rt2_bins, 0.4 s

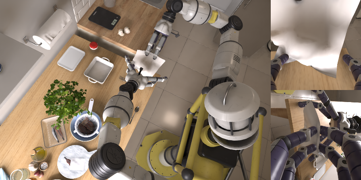R 499 -472 168, 7 74 -67, 7 67 74, 0, tips 29 -7 235, 29 17 236, -29 14 236, -29 -11 235. L 504 -412 43, -15 -87 -47, -99 17 0, 202, tips 29 159 208, 29 -164 206, -29 -98 234, -29 98 235. Camera 462 322 1295, 4 -40 -91, -93 -35 11

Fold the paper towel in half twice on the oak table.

0 128 128 128 128 128 128 255 128 128 128 128 128 128 128 128 128 128 128 128 128 128 128 128 128 128 0 128 128 128 128 128 128 128 129 129 128 132 128
